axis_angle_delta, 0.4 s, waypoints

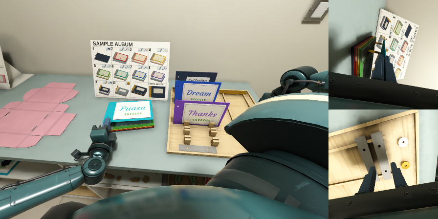R 140 -544 82, 0 0 -100, -75 66 0, 34. L 526 -69 67, 88 -46 -9, 6 -9 99, 1. Base. Head -36 44. Camera 96 -48 486, 58 -42 -70, -59 -81 0

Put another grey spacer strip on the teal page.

right position: 0.0 0.1 0.1; rotation: 0.89 -0.21 -0.40 0.3
left position: -0.2 0.1 -0.4; rotation: 0.14 0.50 -0.85 0.6; gripper: 0.1
base: 0.0 0.0 0.0
